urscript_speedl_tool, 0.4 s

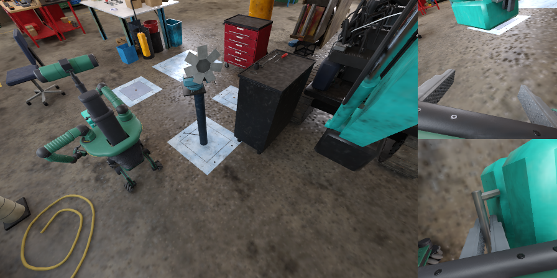R -1376 1426 1498, -21 96 20, -68 -29 67, 11. L -1433 1473 1187, -16 40 90, 91 40 -2, 110. Base. Camera 1703, -3 76 65, 100 4 0

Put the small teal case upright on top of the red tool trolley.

speedl(in_tool([0.000, 0.000, 0.000, 0.00, 0.00, 0.00]), a=5) # right
rq_move(255) # right
speedl(in_tool([0.000, 0.000, 0.000, 0.00, 0.00, 0.00]), a=5) # left
rq_move(0) # left
set_base([0.273, 0.002, -0.070])
